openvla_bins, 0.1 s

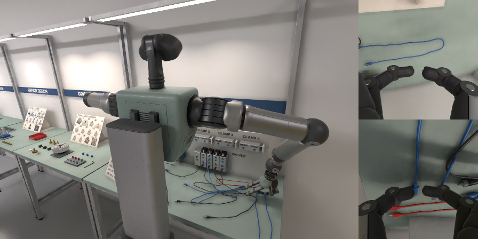R 492 430 1115, 5 84 54, -98 -5 17, 10, tips 0 -15 129, 23 102 129, 0 13 130, -23 102 129. L -313 156 1500, 10 93 35, -66 -20 72, 11, tips 0 15 129, 23 -101 130, 0 -14 131, -23 -101 130. Base. Camera 793, -5 -95 -31

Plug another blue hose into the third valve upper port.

128 131 129 129 126 129 22 128 128 128 128 128 128 128 128 128 128 128 128 128 128 128 128 128 128 23 128 128 128 128 128 128 128 128 128 128 128 128 128 128 128
